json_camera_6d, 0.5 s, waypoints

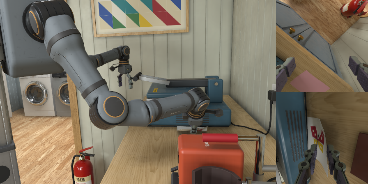R 234 148 970, 14 54 83, -8 84 -53, 22. L -80 -28 1450, 4 98 21, -59 -14 79, 106. Camera 400, -5 -98 -21
{"right": {"position": [0.234, 0.148, 0.970], "rotation": [0.988, -0.010, -0.155, -0.075, 0.843, -0.533], "gripper": 0.022}, "left": {"position": [-0.080, -0.028, 1.450], "rotation": [-0.803, 0.159, -0.575, -0.595, -0.142, 0.791], "gripper": 0.106}}

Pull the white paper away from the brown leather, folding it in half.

{"right": {"position": [0.234, 0.149, 0.970], "rotation": [0.988, -0.013, -0.153, -0.073, 0.838, -0.541], "gripper": 0.001}, "left": {"position": [-0.080, -0.029, 1.451], "rotation": [-0.803, 0.160, -0.574, -0.594, -0.142, 0.792], "gripper": 0.106}}
